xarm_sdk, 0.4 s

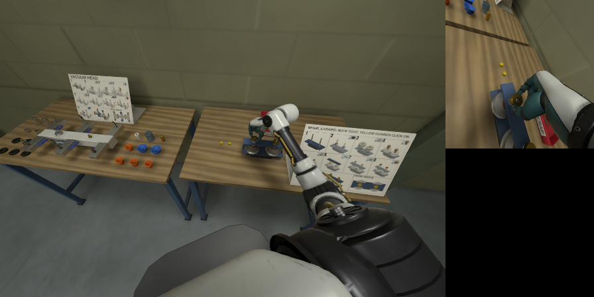R 502 -383 136, 0 0 -100, 95 30 0, 15, tips 15 25 125, 15 65 126, 6 45 63, -10 43 56, -22 41 50. Base. Head -22 50. Camera 63 -34 692, 59 -24 -77, -37 -93 0
arm.set_servo_cartesian([502.2, -383.4, 136.2, 180.0, 0.2, 107.4])
arm.set_gripper_position(134)
arm.move_thumb(14.6, 24.9, 124.7)
arm.move_index(14.9, 64.7, 125.5)
arm.move_middle(6.2, 45.2, 63.0)
arm.move_ring(-10.5, 43.0, 55.7)
arm.move_little(-22.1, 41.5, 50.5)
base.move(0.0, 0.0, 0.0)
head.move(-22.0, 50.0)

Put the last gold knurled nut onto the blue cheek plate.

arm.set_servo_cartesian([501.3, -383.0, 132.8, 180.0, 0.1, 107.4])
arm.set_gripper_position(4)
arm.move_thumb(16.1, 35.5, 122.6)
arm.move_index(16.4, 55.1, 123.7)
arm.move_ring(-10.2, 42.4, 56.0)
arm.move_little(-21.4, 41.0, 50.8)
